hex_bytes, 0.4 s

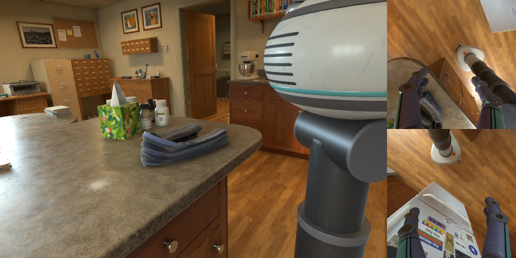R 498 -22 452, 0 100 0, -13 0 99, 83, tips 0 -50 96, 8 49 97, -8 49 97. L 360 47 705, 0 100 -1, 26 -1 -97, 59, tips 0 34 99, 8 -37 100, -8 -37 100. Camera 1197, -1 28 96, 100 5 0

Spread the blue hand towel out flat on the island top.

8008008008008008000008008008008008008008008008006173F488680880E67712980096A7EA8006FA7D48006FA7D4
